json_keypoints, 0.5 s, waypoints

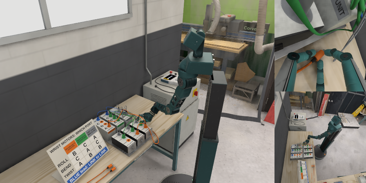R 481 -262 25, 73 -14 -67, 9 -95 29, 29, tips 0 -23 153, 19 11 152, -20 11 152. Base. Camera 86 1326 1252, 22 -85 -48, -97 -24 -2
{"arm": {"points": [392.9, -245.9, 104.5, 478.7, -239.4, 17.4, 483.0, -285.5, 31.7], "thumb": [0.0, -22.7, 152.8], "index": [19.3, 11.1, 152.3], "middle": [-19.7, 11.4, 152.3]}, "base": [0.0, 0.0, 0.000]}

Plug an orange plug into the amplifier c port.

{"arm": {"points": [393.5, -245.2, 100.1, 479.2, -238.5, 12.9, 483.6, -285.0, 27.3], "thumb": [0.0, -20.7, 152.8], "index": [18.3, 10.9, 152.4], "middle": [-20.9, 11.9, 153.1]}, "base": [0.0, 0.0, 0.001]}
